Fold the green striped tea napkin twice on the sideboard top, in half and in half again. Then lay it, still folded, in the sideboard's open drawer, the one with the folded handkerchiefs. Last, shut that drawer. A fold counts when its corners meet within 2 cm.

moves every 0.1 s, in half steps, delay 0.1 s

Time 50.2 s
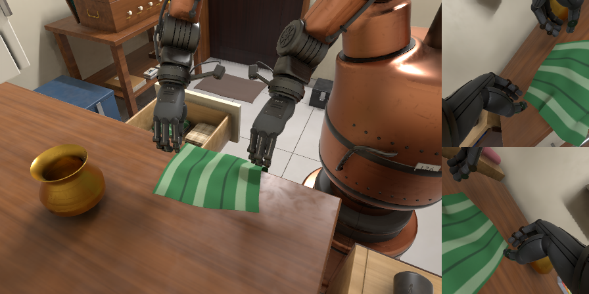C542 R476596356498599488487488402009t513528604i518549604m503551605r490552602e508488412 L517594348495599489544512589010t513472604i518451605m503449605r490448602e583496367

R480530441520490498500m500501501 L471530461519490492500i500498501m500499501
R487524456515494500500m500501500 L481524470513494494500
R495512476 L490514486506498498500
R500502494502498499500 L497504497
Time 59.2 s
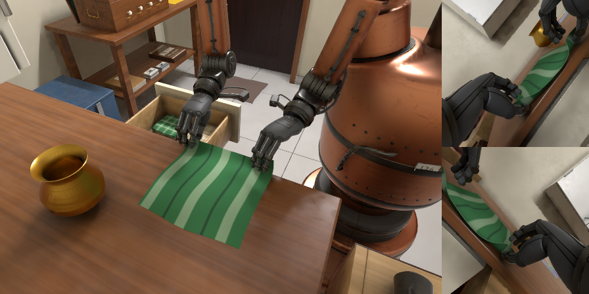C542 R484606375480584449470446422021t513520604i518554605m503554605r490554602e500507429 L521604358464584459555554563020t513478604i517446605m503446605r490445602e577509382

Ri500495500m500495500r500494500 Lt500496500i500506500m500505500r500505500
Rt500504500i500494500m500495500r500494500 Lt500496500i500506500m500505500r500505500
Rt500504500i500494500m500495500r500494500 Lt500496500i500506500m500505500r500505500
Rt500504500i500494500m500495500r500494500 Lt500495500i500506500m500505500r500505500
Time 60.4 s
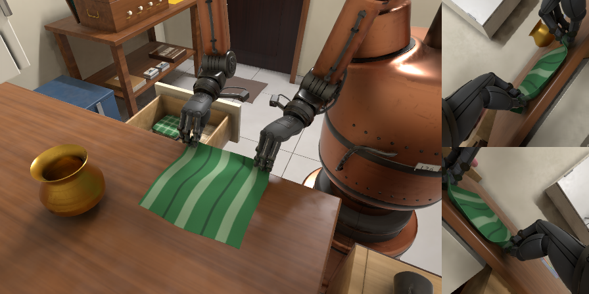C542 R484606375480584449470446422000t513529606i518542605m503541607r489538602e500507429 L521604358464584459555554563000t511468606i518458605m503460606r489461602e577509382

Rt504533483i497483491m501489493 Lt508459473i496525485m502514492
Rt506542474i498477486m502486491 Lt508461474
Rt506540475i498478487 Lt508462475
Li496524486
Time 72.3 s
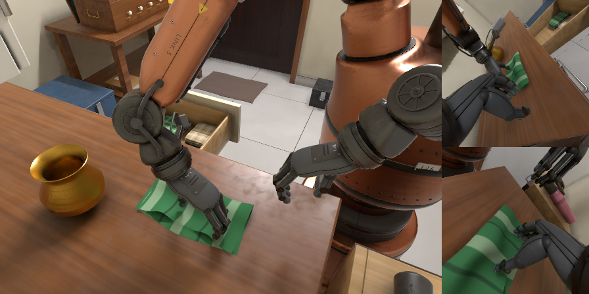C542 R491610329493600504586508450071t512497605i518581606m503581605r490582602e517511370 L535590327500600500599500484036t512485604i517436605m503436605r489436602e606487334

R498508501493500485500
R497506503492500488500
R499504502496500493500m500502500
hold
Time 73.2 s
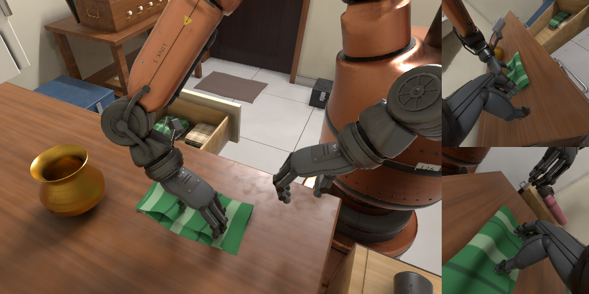C542 R491611329501600499586499449072t512497605i518581606m503582605r490582602e514515372 L535590327500600500599500484036t512485604i517436605m503436605r489436602e606487334

R497504509499532498500
R495504512499534498500t503500500
R495504512502534499500
R497504511502534499500t504500500
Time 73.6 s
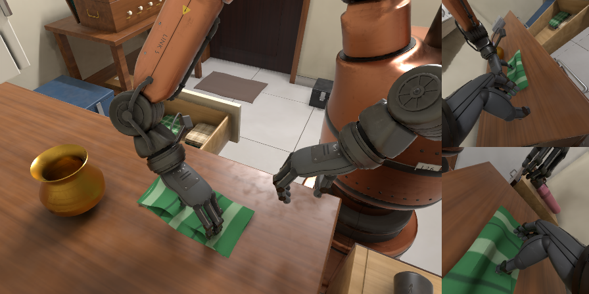C542 R490611330501600498574498432071t510497604i518581606m503582605r490582602e513510375 L535590327500600500599500484036t512485604i517436605m503436605r489436602e606487334

R496504514499536498500t504500500
R494504514499536498500t504501500
R496504514500534500500t504500500e491482526
R496504514500536500500
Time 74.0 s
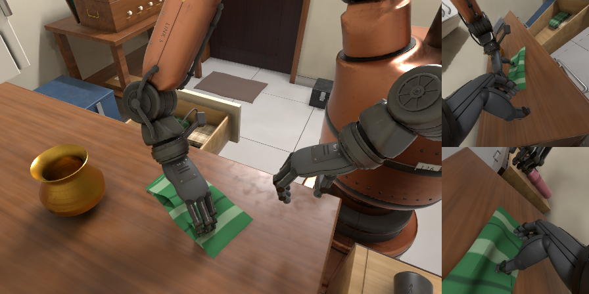C542 R489611333501600499551498414071t512498604i518581606m503582605r490582602e512504380 L535590327500600500599500484036t512485604i517436605m503436605r489436602e606487334

R496504516500536500500t504499500
R496504516500534500500
R496504516499536498500
R496504516499536498500
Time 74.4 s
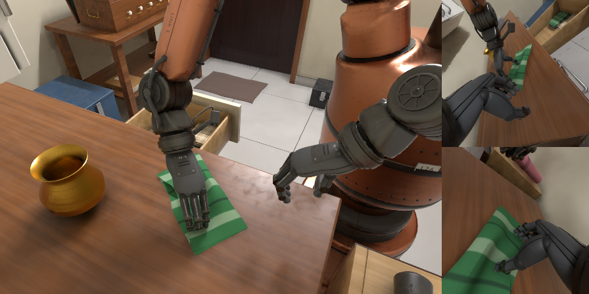C542 R488611335500600498527498404071t514498604i518581606m503582605r490582602e511500385 L535590327500600500599500484036t512485604i517436605m503436605r489436602e606487334

R495504518500536500500
R497504518500534500500t502499500
R497504518500534500500
R497504518500534500500t501499500
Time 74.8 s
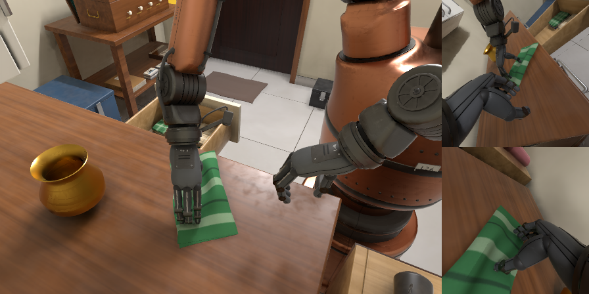C542 R487611338500600498504498400071t514498604i518581606m503582605r490582602e510498389 L535590327500600500599500484036t512485604i517436605m503436605r489436602e606487334

R498504520499536498500
R498504521499536498500t500498500
R498506521502536499500
R498506521502534499500
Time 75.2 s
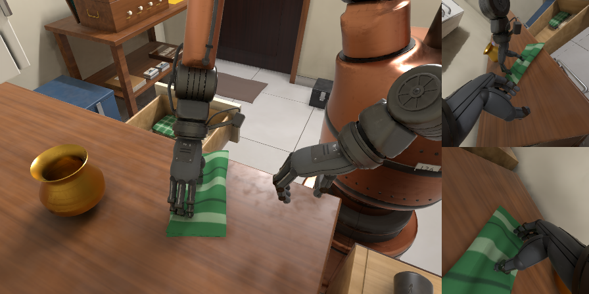C542 R486610341500600498478498403071t514498604i518581606m503582605r490582602e510495392 L535590327500600500599500484036t512485604i517436605m503436605r489436602e606487334

R498504521500534500500
R498504521501534502500t500498500
R499506519501528502500
R500504515500520500500
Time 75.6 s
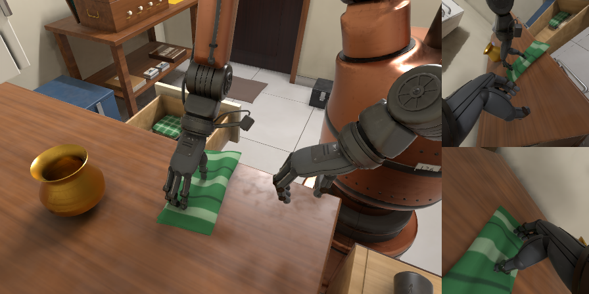C542 R486610345499600498451498413072t513497605i518581606m503582605r490582602e515492385 L535590327500600500599500484036t512485604i517436605m503436605r489436602e606487334

R501504510500512500500
hold
hold
Rt500499500
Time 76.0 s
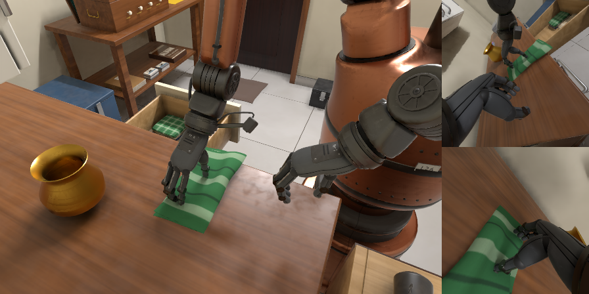C542 R486610347499600498445498416072t513497605i518581606m503581605r490582602e516492384 L535590327500600500599500484036t512485604i517436605m503436605r489436602e606487334

R504506505
R504506507500504500500
R505506511502508499500
R506506513500510500500
R506504513500510500500
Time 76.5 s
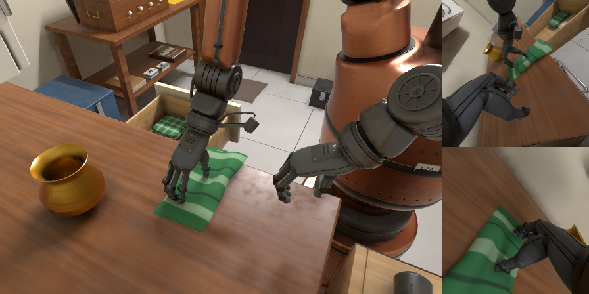C542 R486610347499600499443498418071t513497605i518581606m503582605r490582602e517492383 L535590327500600500599500484036t512485604i517436605m503436605r489436602e606487334

R505502509500506500500
R504496507
R507476508498498501500
R508454514497496503500
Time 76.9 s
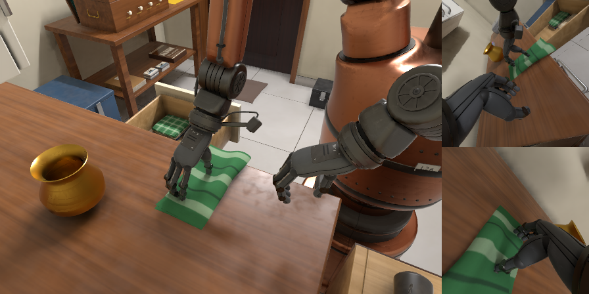C542 R487610349499600499439498421072t513496605i518581606m503581605r490582602e518489384 L535590327500600500599500484036t512485604i517436605m503436605r489436602e606487334

R518456526490494507500t500501500
R526472536481492512500
R529484541475490516500
R532490545474490516500
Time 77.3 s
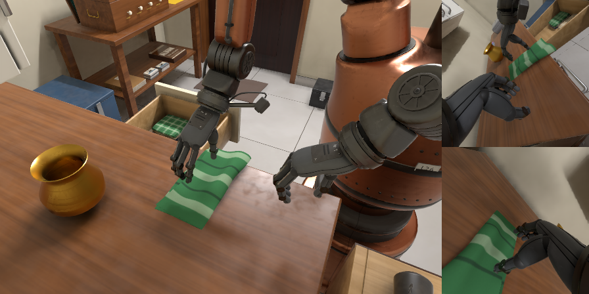C542 R490602354493599491443489419072t513497605i518581606m503581605r490582602e518485389 L535590327500600500599500484036t512485604i517436605m503436605r489436602e606487334

R531494549474490516500
R533498553472488517500
R531500555470488517500
R529504554471490515500
